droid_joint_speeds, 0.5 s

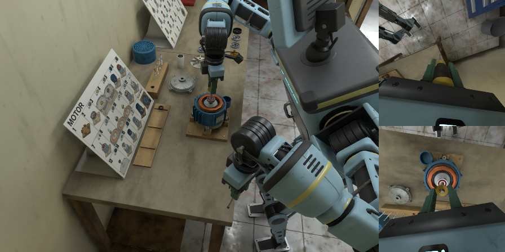R joints 138 35 -94 118 111 -89 77, 397 -116 205, 0 0 -100, -9 100 0, 29. L joints 155 69 -106 117 113 -103 -2, 393 351 257, 0 0 -100, 77 64 0, 29. Torso joints 423. Base. Camera 559 726 927, -6 -67 -74, -100 9 1

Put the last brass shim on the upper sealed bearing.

[-0.10, 0.01, -0.12, 0.07, -0.15, 0.13, 0.03, 0.78, 0.00, 0.00, 0.00, 0.00, 0.00, 0.00, 0.00, 1.00, 0.001, 0.000, 0.000, 0.000]
